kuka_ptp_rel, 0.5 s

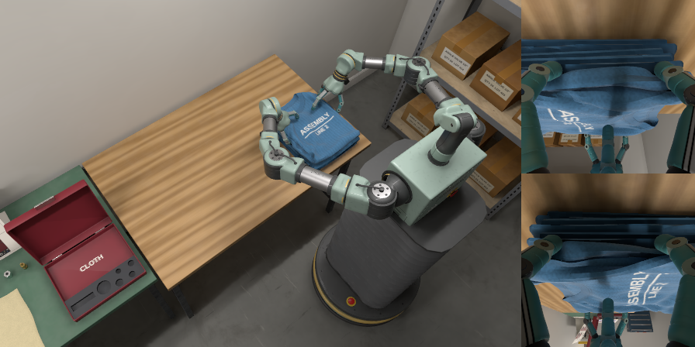R joints 81 26 -91 65 -97 79 40, 610 -100 884, -1 42 -91, -88 43 21, 120, tips 0 -67 147, 59 34 147, -59 34 147. L joints 80 30 -91 68 -98 78 42, 610 121 885, 2 -42 -91, 86 47 -20, 120, tips 0 68 147, 59 -34 146, -59 -34 146. Torso joints 376. Base. Camera -206 917 2445, 39 -32 -87, -60 -80 2

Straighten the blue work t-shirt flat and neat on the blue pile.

R: PTP_REL {A1 -0.28, A2 2.43, A3 -0.02, A4 0.95, A5 0.35, A6 0.18, A7 -1.68}
R: GRIP(120.1)
L: PTP_REL {A1 -0.35, A2 2.90, A3 0.02, A4 1.60, A5 0.30, A6 0.08, A7 -1.49}
L: GRIP(119.2)
